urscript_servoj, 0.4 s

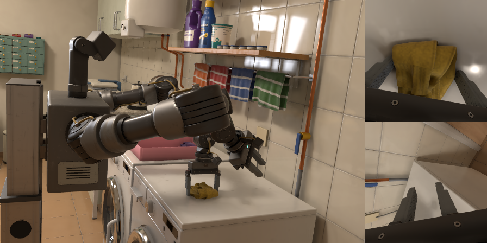R joints 130 55 -116 126 -59 -23 31, 582 -323 1049, 76 8 -64, -50 -56 -66, 34. L joints 107 -5 -115 84 -55 20 -88, 521 -55 864, -1 -16 -99, -100 1 0, 107. Torso joints 637. Base. Camera -50 -1242 1375, 36 92 -18, 93 -35 8
servoj([2.2608, 0.9654, -2.0310, 2.2045, -1.0376, -0.3990, 0.5357]) # right
rq_move(177) # right
servoj([1.8760, -0.0837, -2.0111, 1.4689, -0.9665, 0.3509, -1.5344]) # left
rq_move(8) # left
set_torso([0.637])
set_base([0.000, 0.000, 0.0000])

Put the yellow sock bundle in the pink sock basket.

servoj([1.8757, -0.0847, -2.0117, 1.4671, -0.9666, 0.3514, -1.5349]) # left
rq_move(21) # left
set_base([0.000, 0.000, 0.0001])
